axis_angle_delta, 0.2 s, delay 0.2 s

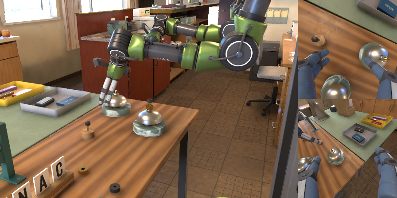R 590 -145 214, 61 58 -54, 65 -76 -7, 126, tips 0 -75 146, 12 74 147, -12 74 147. L 597 146 118, 35 -5 -94, 12 -99 10, 85, tips 0 51 146, 12 -52 147, -12 -51 147. Camera 216 1053 465, 23 -91 -35, -97 -24 0

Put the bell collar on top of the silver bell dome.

right position: 0.0 0.0 0.0; rotation: -0.62 -0.61 -0.50 0.1
left position: -1.7 11.6 -1.9; rotation: 0.11 -0.44 0.89 11.9; gripper: 6.8; thumb: 0.0 -0.8 0.0; index: 0.0 1.0 0.0; middle: 0.0 1.1 0.0
